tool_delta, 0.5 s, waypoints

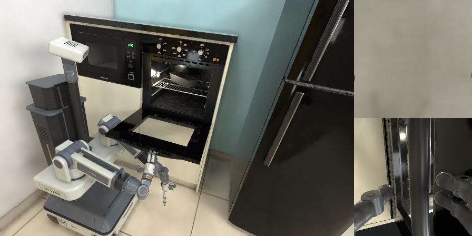R -64 708 837, 14 -36 92, -13 -93 -34, 46, tips 0 -31 145, 12 33 146, -12 32 147. L 56 1217 922, 22 97 -7, -30 0 -95, 126, tips 0 75 145, 12 -74 147, -12 -74 147. Camera 1422, 5 47 88, 99 -11 0

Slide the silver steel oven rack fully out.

R487543423508481502499t500499500i500499500m500499500 L500500500
